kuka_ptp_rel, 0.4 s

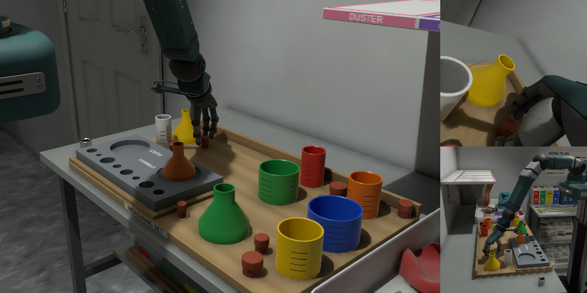R joints -27 78 70 -5 0, 655 315 52, 0 0 -100, 89 45 0, 38, tips 15 20 124, 22 73 125, 4 74 125. Torso joints 842. Base. Camera -62 -587 477, 61 71 -37, 76 -65 1

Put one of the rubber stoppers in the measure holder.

PTP_REL {A1 0.00, A2 0.26, A3 -0.29, A4 0.05, A5 0.00}
GRIP(29.3)
SET_thumb({thumb_x -0.1, thumb_y 4.9, thumb_z 0.0})
SET_index({index_x -1.0, index_y -4.1, index_z 0.0})
SET_middle({middle_x 0.0, middle_y -5.0, middle_z 0.0})
